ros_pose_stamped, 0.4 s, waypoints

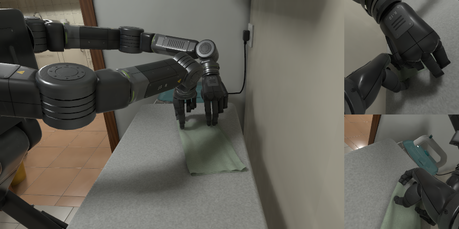R 487 190 898, 1 -1 -100, -18 98 -1, 44, tips 15 17 124, 23 76 125, 6 76 126, -10 40 66, -21 39 60. L 580 208 898, 0 -3 -100, -17 98 -3, 46, tips 15 -16 125, 24 -77 125, 6 -77 126, -10 -40 66, -21 -39 60. Camera 575 -519 1254, -15 90 -42, 99 13 -7
right_pose: {position: {x: 0.4873, y: 0.1900, z: 0.8980}, orientation: {x: -0.088, y: 0.996, z: -0.006, w: 0.003}}
right_gripper: {position: 0.0442}
right_thumb: {thumb_x: 0.0154, thumb_y: 0.0169, thumb_z: 0.1241}
right_index: {index_x: 0.0234, index_y: 0.0763, index_z: 0.1250}
right_middle: {middle_x: 0.0062, middle_y: 0.0760, middle_z: 0.1255}
right_ring: {ring_x: -0.0101, ring_y: 0.0401, ring_z: 0.0663}
right_little: {little_x: -0.0211, little_y: 0.0390, little_z: 0.0595}
left_pose: {position: {x: 0.5797, y: 0.2085, z: 0.8982}, orientation: {x: -0.087, y: 0.996, z: -0.015, w: 0.001}}
left_gripper: {position: 0.0461}
left_thumb: {thumb_x: 0.0154, thumb_y: -0.0161, thumb_z: 0.1247}
left_index: {index_x: 0.0236, index_y: -0.0772, index_z: 0.1252}
left_middle: {middle_x: 0.0062, middle_y: -0.0772, middle_z: 0.1255}
left_ring: {ring_x: -0.0096, ring_y: -0.0399, ring_z: 0.0664}
left_little: {little_x: -0.0214, little_y: -0.0386, little_z: 0.0600}

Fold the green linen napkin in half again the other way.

right_pose: {position: {x: 0.4874, y: 0.1899, z: 0.8914}, orientation: {x: -0.089, y: 0.996, z: -0.006, w: 0.004}}
right_gripper: {position: 0.0440}
right_thumb: {thumb_x: 0.0153, thumb_y: 0.0167, thumb_z: 0.1241}
right_middle: {middle_x: 0.0063, middle_y: 0.0751, middle_z: 0.1252}
right_ring: {ring_x: -0.0101, ring_y: 0.0401, ring_z: 0.0659}
right_little: {little_x: -0.0207, little_y: 0.0389, little_z: 0.0595}
left_pose: {position: {x: 0.5794, y: 0.2089, z: 0.8916}, orientation: {x: -0.087, y: 0.996, z: -0.014, w: 0.001}}
left_gripper: {position: 0.0459}
left_thumb: {thumb_x: 0.0153, thumb_y: -0.0156, thumb_z: 0.1240}
left_index: {index_x: 0.0237, index_y: -0.0768, index_z: 0.1251}
left_middle: {middle_x: 0.0063, middle_y: -0.0770, middle_z: 0.1255}
left_ring: {ring_x: -0.0096, ring_y: -0.0399, ring_z: 0.0665}
left_little: {little_x: -0.0212, little_y: -0.0386, little_z: 0.0600}
